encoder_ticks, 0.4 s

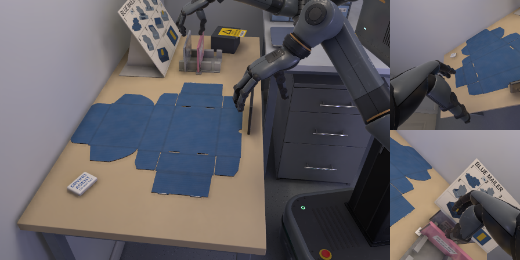R joints 11 50 5 104 40 -77 16, 587 -465 163, 2 -3 -100, 99 -12 3, 47, tips 17 15 123, 26 79 125, 6 79 125, -15 78 121. L joints 31 42 -32 138 29 -106 59, 492 124 232, 0 0 -100, -100 0 0, 96, tips 17 13 122, 29 -106 123, 6 -107 125, -18 -107 121. Torso joints 677. Base. Camera 736 796 699, -9 -77 -63, -99 14 -3
2177,2612,2104,3226,2502,1176,2233,47,17,15,123,26,79,125,6,79,125,-15,78,121,2402,2530,1685,3614,2379,839,2724,96,17,13,122,29,-106,123,6,-107,125,-18,-107,121,677,0,0,2048

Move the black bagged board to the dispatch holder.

2132,2565,2047,3410,2409,1088,2384,47,17,14,124,26,78,125,6,79,125,-15,79,121,2402,2531,1686,3614,2379,840,2724,96,17,13,122,29,-106,123,6,-107,125,-18,-107,121,677,0,0,2048
